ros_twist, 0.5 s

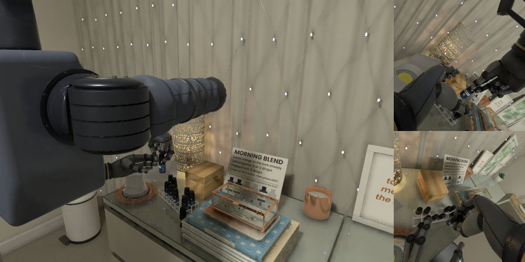R 444 41 205, 0 0 -100, 54 -84 0, 14, tips 16 31 124, 24 61 125, 6 59 125, -10 43 56, -22 42 51. L 427 83 176, 44 -90 -5, -90 -44 0, 96, tips 15 10 124, 21 -104 125, 4 -103 125, -13 -104 122, -28 -103 103. Base. Camera -145 -527 545, 78 55 -28, 57 -82 -1

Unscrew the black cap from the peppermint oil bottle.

right_twist: {linear: {x: 0.000, y: 0.000, z: 0.000}, angular: {x: 0.00, y: 0.00, z: 0.00}}
right_gripper: {position: 0.000}
right_thumb: {thumb_x: 0.000, thumb_y: 0.000, thumb_z: 0.000}
right_index: {index_x: 0.000, index_y: 0.000, index_z: 0.000}
right_middle: {middle_x: 0.000, middle_y: 0.000, middle_z: 0.000}
right_ring: {ring_x: 0.000, ring_y: 0.000, ring_z: 0.000}
right_little: {little_x: 0.000, little_y: 0.000, little_z: 0.000}
left_twist: {linear: {x: 0.012, y: -0.033, z: 0.000}, angular: {x: -0.01, y: 0.08, z: -0.02}}
left_gripper: {position: 0.062}
left_thumb: {thumb_x: 0.001, thumb_y: -0.036, thumb_z: 0.001}
left_index: {index_x: 0.000, index_y: 0.034, index_z: 0.001}
left_middle: {middle_x: 0.000, middle_y: 0.037, middle_z: 0.000}
left_ring: {ring_x: 0.000, ring_y: 0.035, ring_z: 0.000}
left_little: {little_x: 0.001, little_y: 0.035, little_z: 0.011}
cmd_vel: {linear: {x: 0.000, y: 0.000}, angular: {z: 0.000}}
